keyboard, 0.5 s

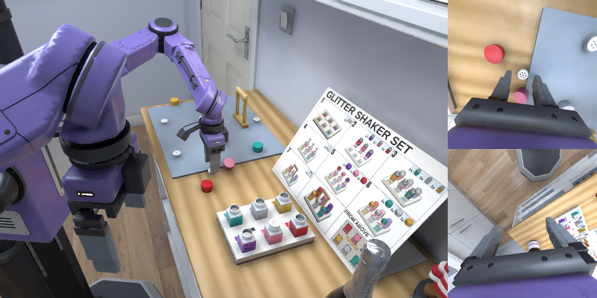R -130 331 279, 0 100 0, 9 0 100, 94. L -32 612 769, 0 100 0, -32 0 95, 45. Base. Camera 654, 0 59 81, 100 -1 0

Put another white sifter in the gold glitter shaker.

L> f19 w2
